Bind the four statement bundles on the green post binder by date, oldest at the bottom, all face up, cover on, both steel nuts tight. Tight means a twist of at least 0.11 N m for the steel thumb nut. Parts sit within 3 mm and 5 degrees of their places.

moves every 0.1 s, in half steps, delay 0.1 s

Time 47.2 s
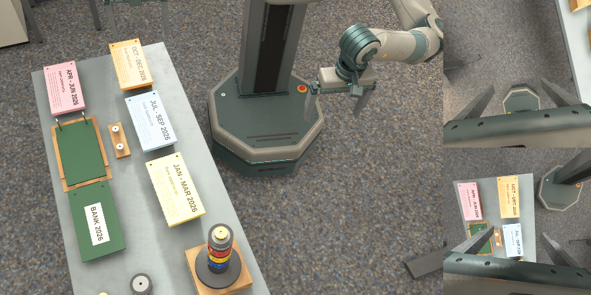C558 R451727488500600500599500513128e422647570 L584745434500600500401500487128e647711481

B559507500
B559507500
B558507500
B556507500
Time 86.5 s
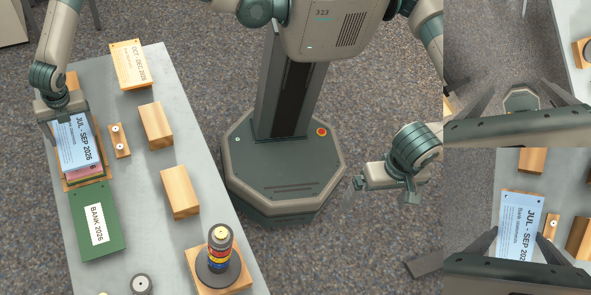C558 R401780436500600500593500536104e430663500 L600745370500600500401500487128e665711414

R503504504
R503502504
hold
hold
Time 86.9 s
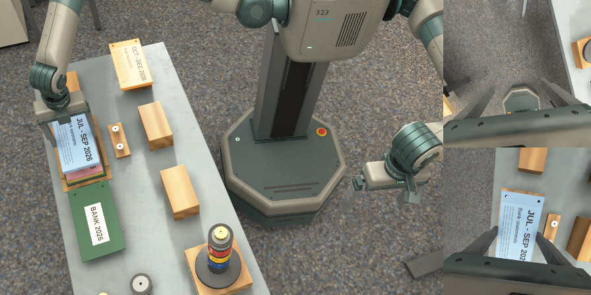C558 R401781436500600500593500536104e430664500 L600745370500600500401500487128e665711414

hold
R502496502
R504498499
R504500499
hold
R502502502
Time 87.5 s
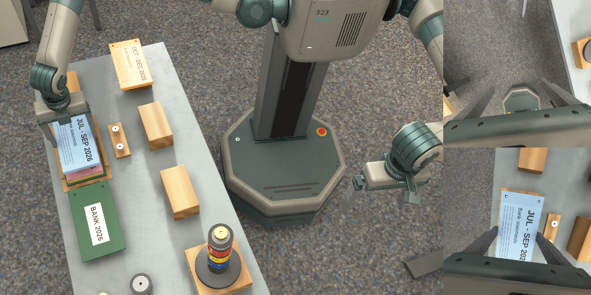C558 R401781436500600500593500536104e430664500 L600745370500600500401500487128e665711414

R502504502
R502508502
R500508502
R500506502
